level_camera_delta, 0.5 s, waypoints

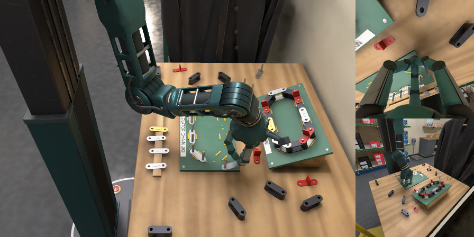R 177 694 545, -7 100 -5, -87 -8 -48, 0, tips 0 -7 151, 8 5 152, -8 5 152. Base. Camera 752, 0 70 71, 100 -1 0

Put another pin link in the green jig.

R474508558500447502524t500521486i471484475m529484475 B500500500
